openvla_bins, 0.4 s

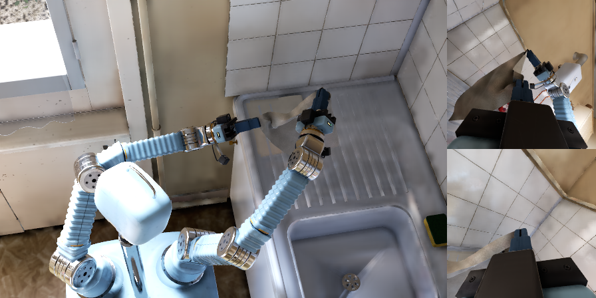R 275 -149 1770, 27 -84 47, 71 -15 -69, 2. L 97 -78 1891, 89 -21 -40, -33 30 -90, 2. Camera 2672, 3 -51 -86

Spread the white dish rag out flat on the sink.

174 164 130 139 99 170 0 145 137 102 182 84 124 1
